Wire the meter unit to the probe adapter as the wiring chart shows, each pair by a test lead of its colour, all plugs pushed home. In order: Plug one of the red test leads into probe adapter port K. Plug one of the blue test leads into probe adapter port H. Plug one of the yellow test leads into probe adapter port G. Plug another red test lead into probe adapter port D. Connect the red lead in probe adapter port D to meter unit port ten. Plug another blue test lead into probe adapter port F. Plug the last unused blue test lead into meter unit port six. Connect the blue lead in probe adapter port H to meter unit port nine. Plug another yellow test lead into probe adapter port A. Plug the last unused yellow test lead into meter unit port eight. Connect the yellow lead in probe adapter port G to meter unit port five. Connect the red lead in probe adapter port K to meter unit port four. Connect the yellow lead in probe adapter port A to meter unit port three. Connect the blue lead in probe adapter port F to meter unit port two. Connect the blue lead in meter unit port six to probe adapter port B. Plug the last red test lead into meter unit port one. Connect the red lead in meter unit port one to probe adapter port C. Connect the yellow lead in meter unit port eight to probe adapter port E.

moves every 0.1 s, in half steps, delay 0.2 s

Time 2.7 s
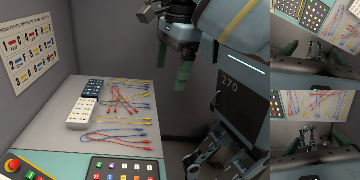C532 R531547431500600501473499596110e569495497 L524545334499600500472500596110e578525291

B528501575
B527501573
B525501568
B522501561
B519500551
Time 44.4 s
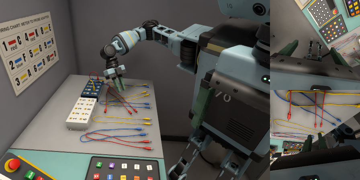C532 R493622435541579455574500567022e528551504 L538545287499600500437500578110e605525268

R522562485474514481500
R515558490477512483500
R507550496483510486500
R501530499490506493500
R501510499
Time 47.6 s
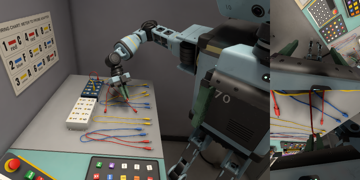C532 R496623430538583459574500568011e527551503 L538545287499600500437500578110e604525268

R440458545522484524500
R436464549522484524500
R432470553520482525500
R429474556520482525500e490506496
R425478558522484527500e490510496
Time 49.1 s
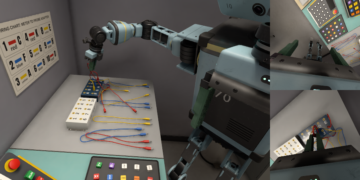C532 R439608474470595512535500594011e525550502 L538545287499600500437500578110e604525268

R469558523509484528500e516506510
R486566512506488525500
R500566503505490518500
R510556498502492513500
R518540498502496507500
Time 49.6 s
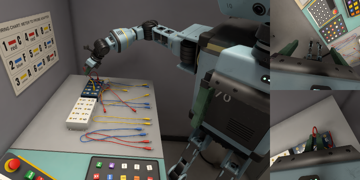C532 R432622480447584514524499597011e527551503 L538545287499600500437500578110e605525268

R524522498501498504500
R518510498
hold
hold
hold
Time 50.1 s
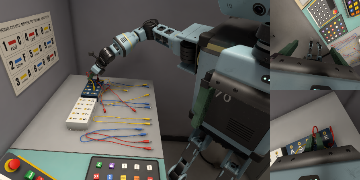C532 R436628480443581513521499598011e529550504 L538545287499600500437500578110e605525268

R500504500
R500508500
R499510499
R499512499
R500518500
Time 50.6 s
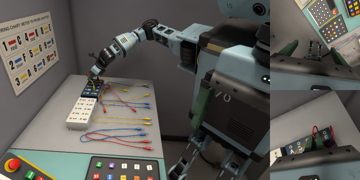C532 R436630480444582513521499598011e529550504 L538545287499600500437500578110e605525268

R501522501
R501530501
R503534500499500499500
R503530500
R503522500
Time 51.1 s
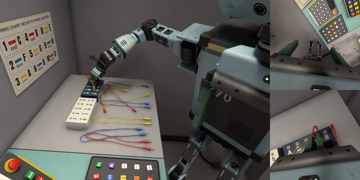C532 R436634480442581513522500598011e527551503 L538545287499600500437499578110e605525268

hold
hold
R500512500
R500504500500500494510
R500502500499500496507
R501496501
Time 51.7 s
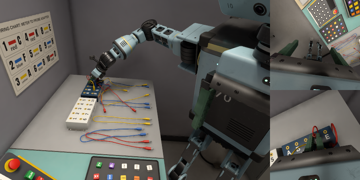C532 R436634480443581513521500598020e527551503 L538545287499600500437500578110e604525268

R510476498498502493500
R520450494497506486505
R531426488495510479500e524490512
R542416482492514473500e519496510
R549422475491516469500
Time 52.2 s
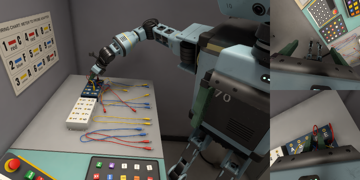C532 R440624479451586513526500597023e531549505 L538545287499600500437500578110e605525268

R552436472490516468500
R553454471488516466500
R553464468487518468500
R556476465487518468500
R556488462485518469500
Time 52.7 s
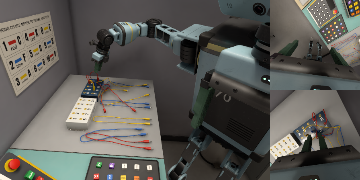C532 R453608472479597509540500592023e531548506 L538545287499600500437500578110e605525268

R557496461483518469500
R560502461483518469500
R562510459484516471500
R562514459483516472500e501510501
R563518458480518472500e507508504
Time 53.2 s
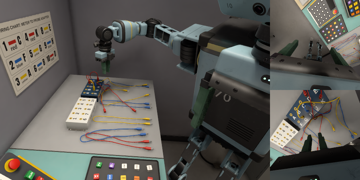C532 R469608461507600495554500584023e531548505 L538545287499600500437500578110e605525268

R564522457480518472500
R566528455478516473500
R566532455478516473500
R564536457477516475500
R563540458476516476500
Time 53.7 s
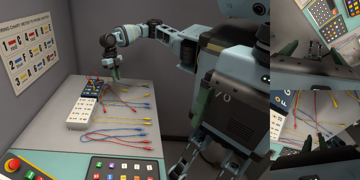C532 R487614449529592474567500574023e533549506 L538545287499600500437500578110e605525268

R559546459476518476500
R556554462476518476500e507512504
R548562468474516478500
R538566475474516481500
R524562484477514483500
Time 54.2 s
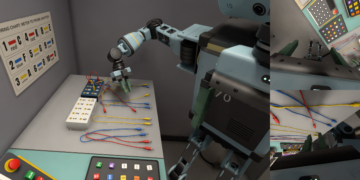C532 R502627439542576450577500563023e535550507 L538545287499600500437500578110e604525268

R513554490483512489500
R504532496491506494500
hold
R501500501500500500500
hold
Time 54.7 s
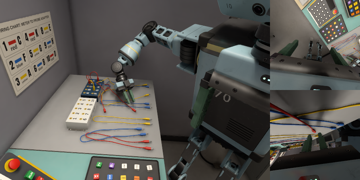C532 R506638436543564437582500557023e530553505 L538545287499600500437500578110e605525268

R501502499500498500500
R508508480500488500500
R518514462500478500500
R519522460500478500500
R515530470500486500500
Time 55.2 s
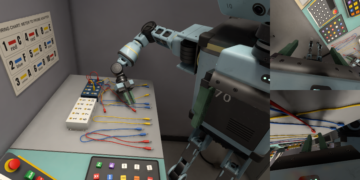C532 R508640432548564441577500563023e526554503 L538545287499600500437500578110e604525268

R508528486500494500500
R503520497500498500500
hold
R500504500
hold
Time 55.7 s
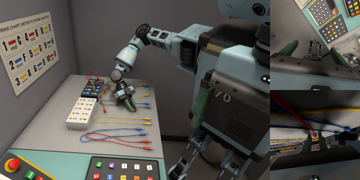C532 R510645429553564444573500569023e520557499 L538545287499600500437500578110e605525268

hold
R500504500500500500478
hold
hold
hold
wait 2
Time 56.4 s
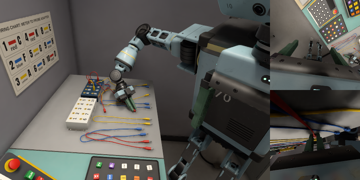C532 R510645429553564444573500569011e520557499 L538545287499600500437500578110e604525268

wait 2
R500480500507496507500
R497452500514492514500
R490430502522490521500
R482422502524488524500e531486519
R473424502524486526500e521494512
R463430503524486526500
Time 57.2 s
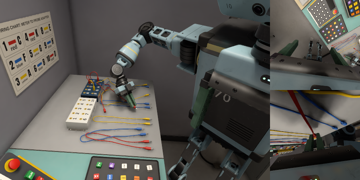C532 R508634429547576455569500573011e527553504 L538545287499600500437500578110e605525268

R458440504522486527500
R451446502522486527500
R445454502522486529500
R439460502522486529500
R435466504519486529500
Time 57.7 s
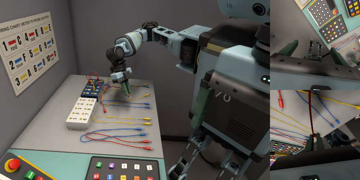C532 R497617430530593478559500581011e525553502 L538545287499600500437500578110e605525268

R429470504519486529500
R425476505517486531500
R425480505519486532500
R425486505518486534500
R424490504516486532500
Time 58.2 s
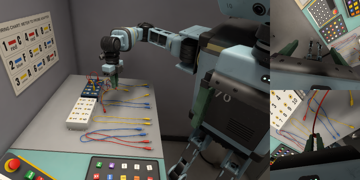C532 R478609431504600497548500588011e517553497 L538545287499600500437500578110e605525268

R425496505515486534500
R425500505515486534500
R429510507513486535500
R436522505513486535500
R446538504510486535500
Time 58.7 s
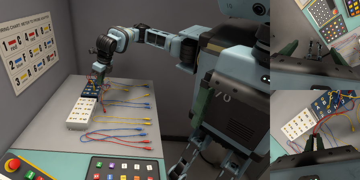C532 R458607432473596510536500593011e512554493 L538545287499600500437500578110e605525268

R456552502510486535500
R473566502509486531500
R487572502506488525500
R496564501503492517500
R501546501502496510500
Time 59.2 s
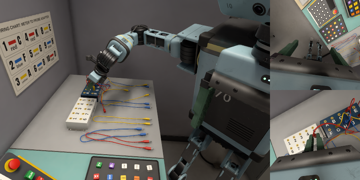C532 R446620433445582514524499597011e511557492 L538545287499600500437500578110e605525268

R503524500
hold
hold
R500502500
R500502500
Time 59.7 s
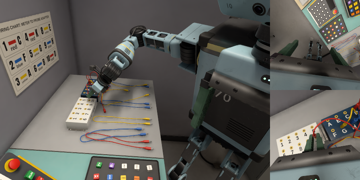C532 R446628433439578513522500598011e511558491 L538545287499600500437500578110e605525268

hold
R503504500
R501508501
R500512500
R500516500
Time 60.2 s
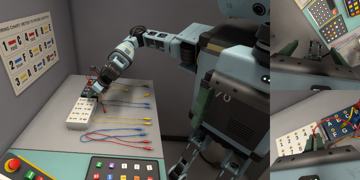C532 R446629433439578513522500598011e511558491 L538545287499600500437500578110e605525268

R500522500
R503528500
R503534500
R503530500
R503522500
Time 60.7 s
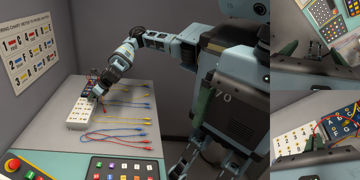C532 R447633433438577514522500598011e510559490 L538545287499600500437499578110e605525268

hold
hold
R501512501
R500506500500500494510
R500504500499500496506
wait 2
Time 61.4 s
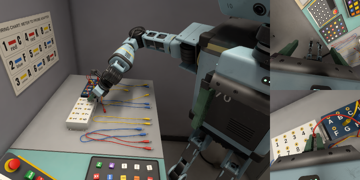C532 R447634433439578514522500598021e510560490 L538545287499600500437500578110e604525268

R503494500500500497505
R510472498498498493500
R518446495497498486500
R532424498497498477500
R547414498494496469500
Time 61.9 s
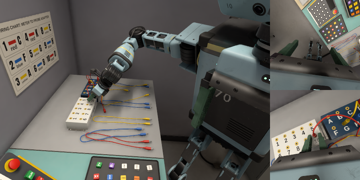C532 R448630433441580512521500598022e512557492 L538545287499600500437500578110e605525268

R554422502492496465500
R558436503492494462500e522492518
R561454506494494461500e516500515
R562468507494496461500
R562478510494496463500
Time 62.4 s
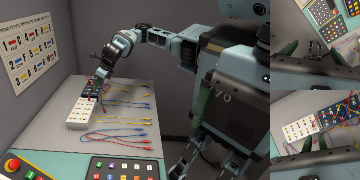C532 R461610433467594505517500599022e518554497 L538545287499600500437500578110e604525268

R567494514495496462500
R567500514495496462500
R567508514495496459500
R570516517495496459500
R572520517495496462500
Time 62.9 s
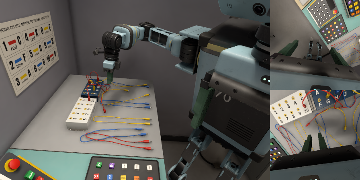C532 R478607436501600500513500599022e522552500 L538545287499600500437500578110e605525268

R574524516495494462500
R574530516497494460500
R574538516498496462500e509504506
R574542516498496462500e506504503
R571548516498496462500e500506500
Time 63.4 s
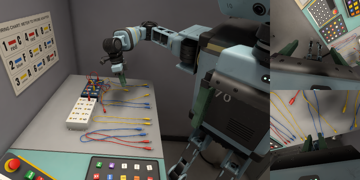C532 R500615441539592497508500600022e526552503 L538545287499600500437500578110e605525268

R565556516498496462500e489504495
R555564512497496463500e473510482
R545572511498496462500
R530572507498496468500
R513554501498496479500
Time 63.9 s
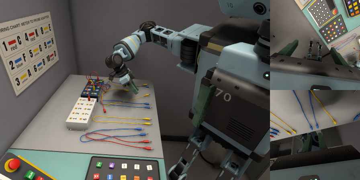C532 R515629445566575497505500600022e521554499 L538545287499600500437499578110e604525268

R507534501500498489500
hold
R500500500500500500500
hold
R504502501
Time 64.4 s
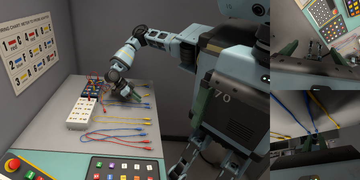C532 R519638445577564498503500600022e515557495 L538545287499600500437500578110e604525268

R527506504500498500500
R551514508500496500500
R552522506
R538530504
R521528501
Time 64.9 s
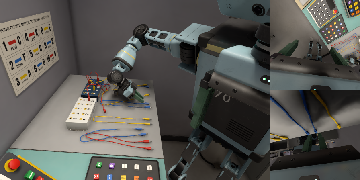C532 R526641446577564499501500600022e517557497 L538545287499600500437500578110e604525268

R506520500
R499510501
hold
hold
hold
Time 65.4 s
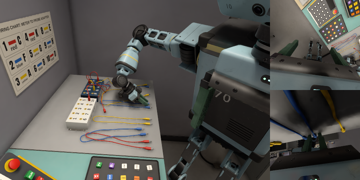C532 R530645446577564499501500600022e516558496 L538545287499600500437500578110e604525268

R499504501501500501478
hold
hold
hold
hold
hold
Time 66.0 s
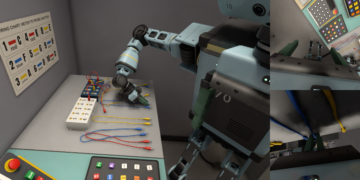C532 R529645446577564499501500600011e516558496 L538545287499600500437500578110e604525268

R500504503
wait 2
R497480503502498510500
R494454503502496518500
R487430502499496527500
R477422503499494533500e563474539
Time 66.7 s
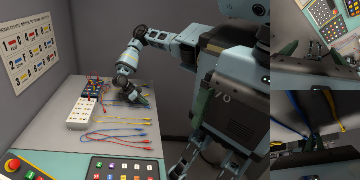C532 R529642446574568500500500600011e520555499 L538545287499600500437500578110e604525268

R465424502499494535500
R453432502499494535500
R443438504499496533500
R435444504498496534500
R427452504498494534500
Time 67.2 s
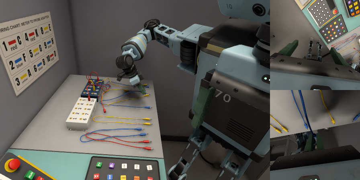C532 R520623447549587502495500600011e534549507 L538545287499600500437500578110e604525268

R419460506499494535500
R411466506498494537500e500508500
R405470506496494535500e497510500
R401476504496494535500e491508497
R400480506496496535500
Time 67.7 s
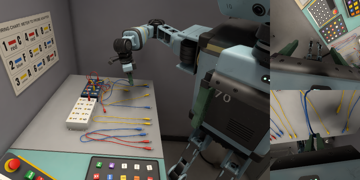C532 R499612448518598502490500600011e536550508 L538545287499600500437500578110e605525268

R397482506495496537500
R397488506495494537500
R398494505495494537500
R400498506495496537500
R401506507495496537500
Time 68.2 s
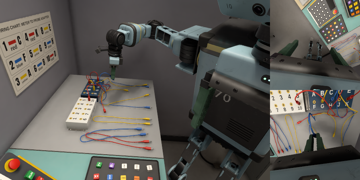C532 R471607450486599498485500599011e533551506 L538545287499600500437500578110e604525268

R405514506495494537500
R418528504494494535500e496510499
R434542505494496535500
R458558504493496533500
R483568503495496526500
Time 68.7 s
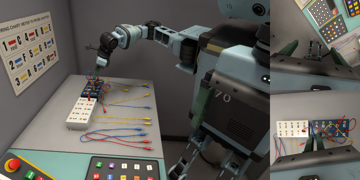C532 R447611451455589492481500598011e530552505 L538545287499600500437500578110e605525268

R500564500496496518500
R508556500497498511500
R517540500496498507500
R523524500499500504500
R517510500500500503500
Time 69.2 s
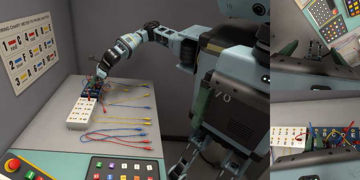C532 R444626451440579487478500598011e531552506 L538545287499600500437500578110e605525268

R507504498
hold
hold
R501502499
R501506499
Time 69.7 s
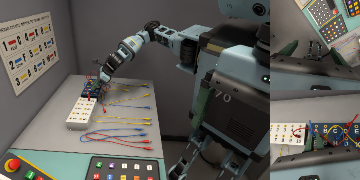C532 R447628451439578486478500598011e532552506 L538545287499600500437500578110e604525268

R501510499
R500512500
R500516500
R500522500
R501530501
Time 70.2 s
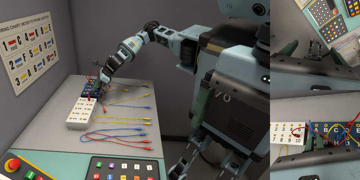C532 R447631451439578486478500598011e531553506 L538545287499600500437500578110e604525268

R501534501
R501530501
hold
hold
R501512501e500510500
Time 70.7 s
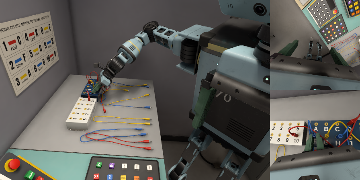C532 R447633451437576486478500598011e530553505 L538545287499600500437499578110e604525268

R500506500500500494510e500506500
R500504500500500494506
hold
hold
R501496501501500499505
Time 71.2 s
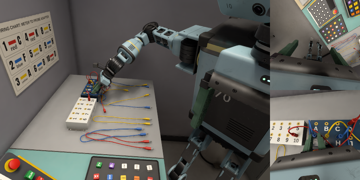C532 R447634451439578486478500598017e530554505 L538545287499600500437500578110e605525268

R508474500501500493500
R517446500503502486500
R531424494505502477500
R544414484507500470500
R552420469506500465500
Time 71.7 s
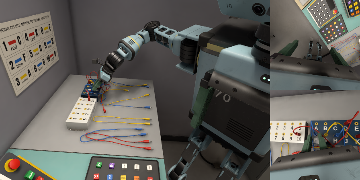C532 R452621450449585489479500598022e533551507 L538545287499600500437500578110e605525268

R553436460508500463500e473506488
R551454450509500462500e454514478
R553466443508500460500
R556484437508502460500
R555490431509502462500
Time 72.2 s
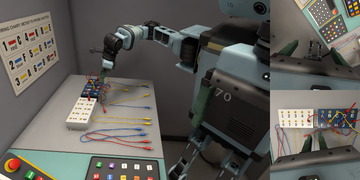C532 R465608440477597495479500598022e526552503 L538545287499600500437500578110e605524268

R557500427509502462500
R557508424506500462500
R560516421506500462500
R559520418506502462500
R562526416509502462500
